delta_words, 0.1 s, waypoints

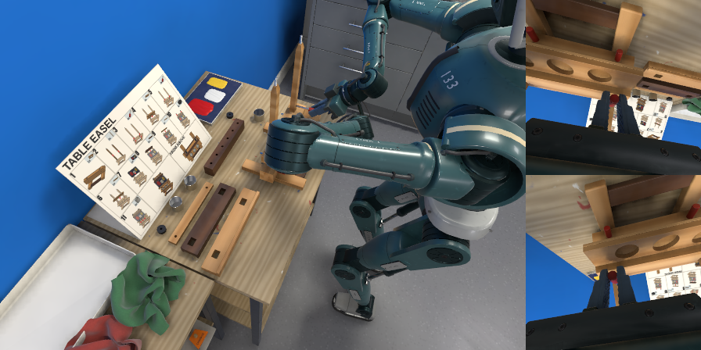R 172 768 783, -63 74 26, -38 0 -92, 13. L 104 767 617, -65 72 26, -38 -1 -93, 13. Base. Camera 921, 1 82 57, 100 -1 0

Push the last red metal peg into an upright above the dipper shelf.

R left 1 tipaway 0 close 13 L left 1 away 1 tipaway 0 close 13 B500500500
